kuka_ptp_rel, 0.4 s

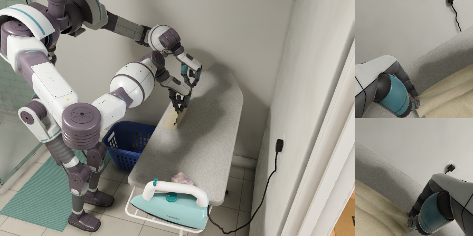R joints 88 36 -82 122 37 -90 81, 622 -3 991, 1 0 -100, 100 3 1, 0, tips 21 45 154, 25 63 155, 9 55 79. L joints 52 52 -38 129 34 -89 55, 615 226 993, 1 0 -100, -100 -6 -1, 0, tips 22 -50 152, 25 -68 153, 9 -56 79. Torso joints 511. Camera 911 -1093 1755, -22 78 -59, 96 28 1

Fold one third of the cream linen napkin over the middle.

R: PTP_REL {A1 -0.59, A2 -1.10, A3 -0.72, A4 -5.83, A5 -0.64, A6 4.09, A7 -2.40}
L: PTP_REL {A1 0.60, A2 -2.43, A3 -1.19, A4 -5.82, A5 -1.58, A6 3.16, A7 -2.49}
L: SET_thumb({thumb_x 0.9, thumb_y -1.2, thumb_z -0.8})
